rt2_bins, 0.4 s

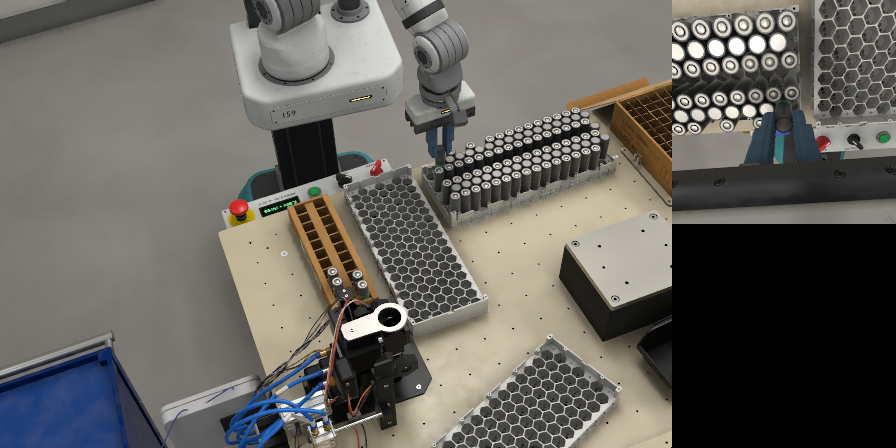R 471 198 105, 0 0 -100, 14 -99 0, 17. Camera 1484 -107 1144, -65 6 -76, 21 97 -9

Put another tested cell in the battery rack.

0 129 128 119 128 128 128 255
